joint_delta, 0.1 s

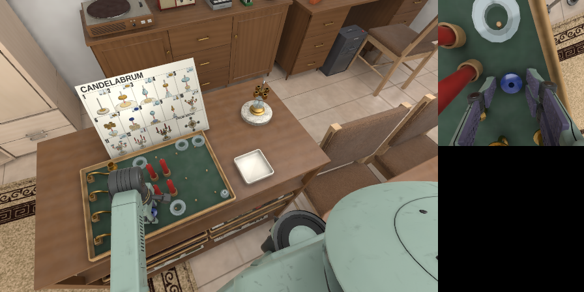R joints -112 101 81 117 77 93 102, 485 340 27, 0 0 -100, -95 30 0, 45. Torso joints 616. Base. Camera 211 206 763, 52 -19 -83, -32 -95 2

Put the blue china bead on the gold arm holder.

R500500500500500500500482
